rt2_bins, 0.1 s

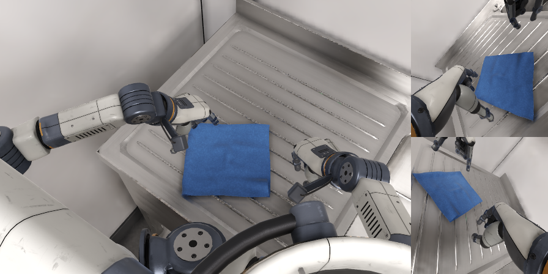R 271 -420 81, 1 1 -100, 98 21 1, 14, tips 15 26 124, 15 67 126, 6 43 74, -10 40 66, -21 39 59. L 400 -205 90, -1 2 -100, -50 86 2, 72, tips 15 12 123, 15 -105 124, 6 -43 74, -10 -40 66, -22 -39 59. Camera -58 -207 846, 51 -2 -86, -13 -99 -5

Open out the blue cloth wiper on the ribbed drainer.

0 118 122 129 126 128 141 217 128 128 128 128 128 128 128 128 128 128 128 128 128 128 128 123 117 116 127 128 113 65 128 128 128 128 128 128 128 128 128 128 128 128 128 128 128
